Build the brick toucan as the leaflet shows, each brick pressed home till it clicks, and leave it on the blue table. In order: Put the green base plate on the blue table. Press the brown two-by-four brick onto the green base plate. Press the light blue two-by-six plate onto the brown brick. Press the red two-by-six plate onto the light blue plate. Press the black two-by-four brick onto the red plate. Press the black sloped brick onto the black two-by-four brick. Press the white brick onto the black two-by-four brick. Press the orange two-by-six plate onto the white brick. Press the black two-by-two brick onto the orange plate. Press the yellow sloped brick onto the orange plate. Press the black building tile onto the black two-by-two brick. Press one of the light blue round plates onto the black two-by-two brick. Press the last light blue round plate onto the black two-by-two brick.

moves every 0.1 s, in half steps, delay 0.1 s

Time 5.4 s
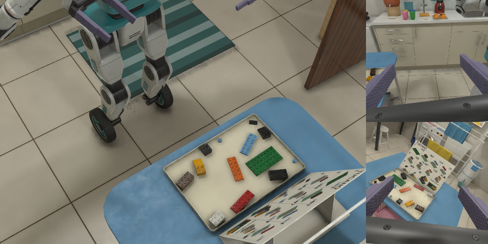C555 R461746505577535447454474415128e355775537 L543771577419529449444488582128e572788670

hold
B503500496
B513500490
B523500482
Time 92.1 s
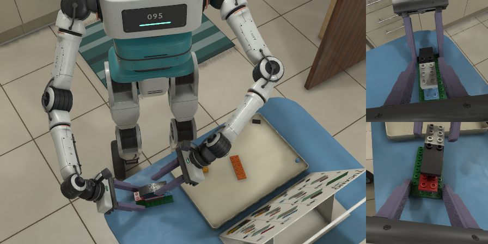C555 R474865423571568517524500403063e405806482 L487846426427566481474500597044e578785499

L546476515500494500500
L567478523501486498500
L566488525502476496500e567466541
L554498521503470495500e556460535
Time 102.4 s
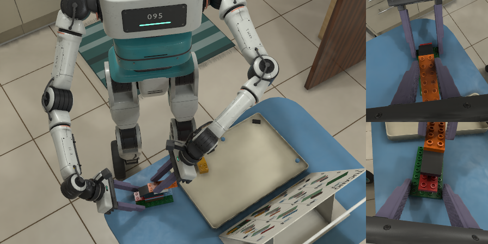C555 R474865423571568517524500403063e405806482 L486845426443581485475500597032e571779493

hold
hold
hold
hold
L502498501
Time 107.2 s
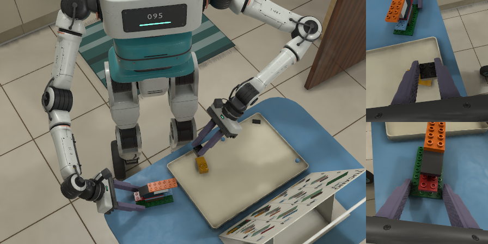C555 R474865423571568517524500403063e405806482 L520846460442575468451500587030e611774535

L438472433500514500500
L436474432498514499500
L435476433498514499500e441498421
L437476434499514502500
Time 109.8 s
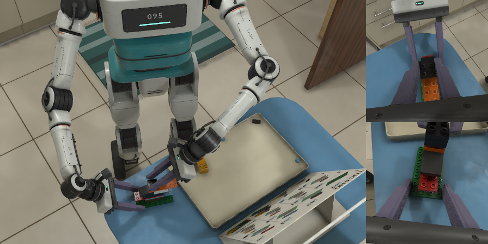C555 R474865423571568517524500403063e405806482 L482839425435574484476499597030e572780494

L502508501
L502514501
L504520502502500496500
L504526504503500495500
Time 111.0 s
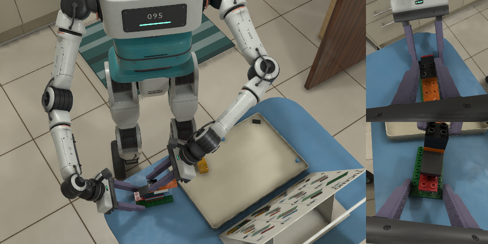C555 R474865423571568517524500403063e405806482 L482840425435574484476499597030e572780494

hold
L498498499500500500500
hold
hold
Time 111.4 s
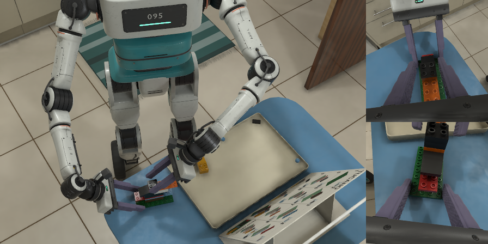C555 R474865423571568517524500403063e405806482 L482840425435575484476500597044e571780494

hold
L503498499
L511490501
L523482507
L541480521500494500500
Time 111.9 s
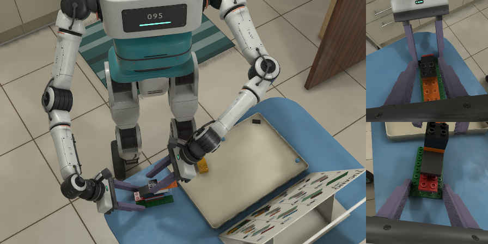C555 R474865423571568517524500403063e405806482 L483839425435575484476500597044e572779494

L552484531501484498500
L548496529501476498500
L535504524501470498500
L528508523503466499500
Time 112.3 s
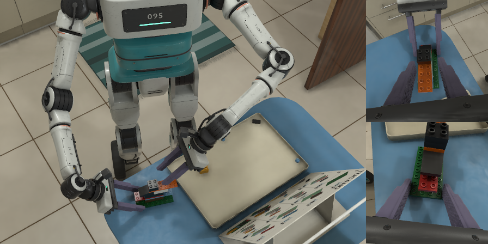C555 R474865423571568517524500403063e405806482 L494836431439575475462500593044e587775502

L527510523503464499500e534476522
L527512523503464499500e525480517
L524512523503466499500e521498520
L524512523504466497500
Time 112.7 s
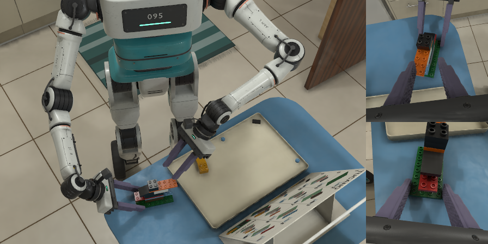C555 R474865423571568517524500403063e405806482 L499838436449576461439500579044e594772507

L525514522504464497500
L525514522503464499500
L527516523503464499500
L525514522501464498500
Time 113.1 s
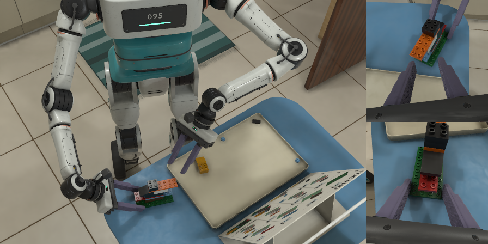C555 R474865423571568517524500403063e405806482 L504841441460578451422499563044e596775510

L525514522501464498500
L525514522503464499500
L527516523503464499500e492520503
L526516524503464499500
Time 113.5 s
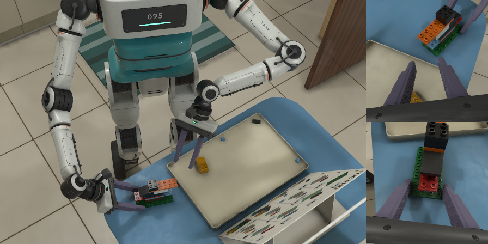C555 R474865423571568517524500403063e405806482 L510844446475578443408499540044e595782513

L526516524503464499500
L524514523503466499500
L524514523503466499500
L526514524503464499500
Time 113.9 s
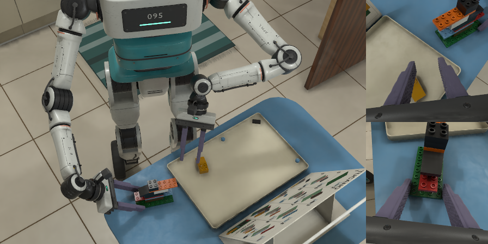C555 R474865423571568517524500403063e405805482 L516847451491579440401499514044e593787513

L526514524503464499500
L526516524503466499500
L525516526503470499500e487516498
L524514523503480499500
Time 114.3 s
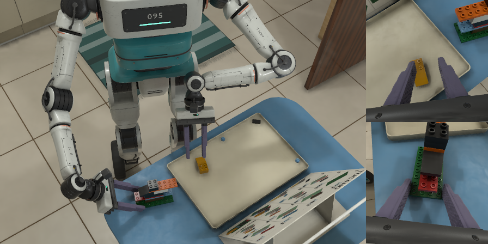C555 R474865423571568517524500403063e405805482 L521850456507581441401499487044e590793514

L520514522503488499500
L513508513
L505502503
hold
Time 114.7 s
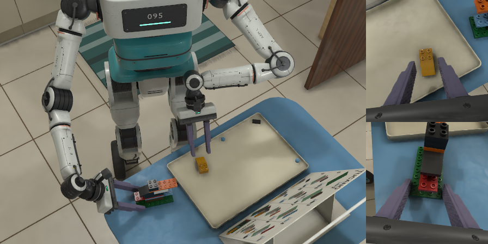C555 R474865423571568517524500403063e405805482 L526852461514581443403500476044e590794515

hold
L501510489
L505522478498498499500
L507536472
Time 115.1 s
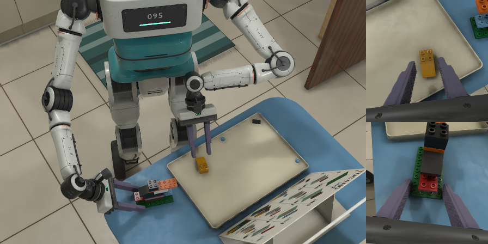C555 R474865423571568517524500403063e405805482 L526854459514581443403500476044e590794515

L506542474
L504536484e495502497
L501526494500500500460e496496494
L500514496500500500460e498496495
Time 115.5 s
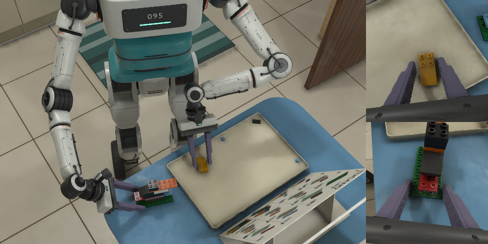C555 R474865423571568517524500403063e405805482 L527862455515581443403500475044e588796515

L499506497500500500460
L501500498500500500464
hold
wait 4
L499486502
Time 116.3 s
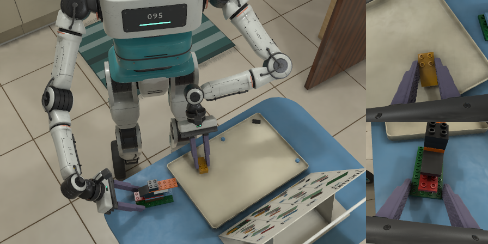C555 R474865423571568517524500403063e405805482 L527863454515581443403500475031e588795514

L497470501499502502500
L489458490499510502500
L481454479500520500500
L478464478503528499500
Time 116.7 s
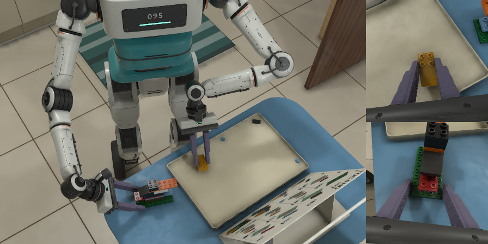C555 R474865423571568517524500403063e405805482 L526857454512580442402499478031e589793514

L479474480500534500500
L480478481499536502500
L480480483500536500500
L478482482500536500500e518466500
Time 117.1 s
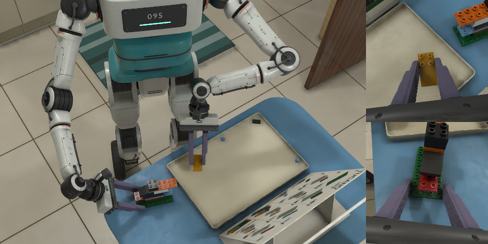C555 R474865423571568517524500403063e405805482 L521850449498581441400500502031e593787513

L480484481500536500500
L480484481500536500500
L480484483502536501500
L478484482502536501500
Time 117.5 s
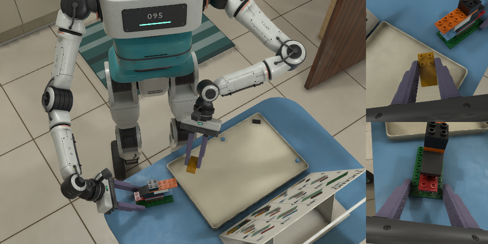C555 R474865423571568517524500403063e405805482 L516846445481581444406500533031e597778513

L479484480499536502500
L479484480499536502500
L479484480500536500500e498468486
L478484482500536500500e492466480
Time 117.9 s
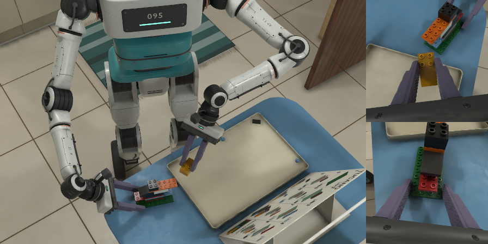C555 R474865423571568517524500403063e405805482 L512843441468581451416500554031e597774512

L478486482500534500500
L478486482500534500500
L480486483500536500500
L479486480500536500500
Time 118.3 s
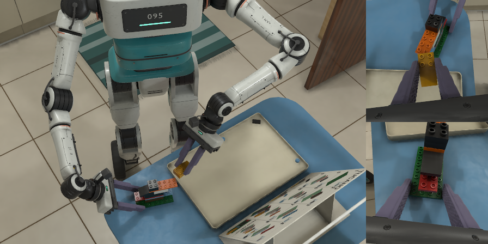C555 R474865423571568517524500403063e405805482 L507839437456581461433500574031e595768508

L479486480498536499500
L478488482498536499500
L476490481499536502500
L472494477500534500500
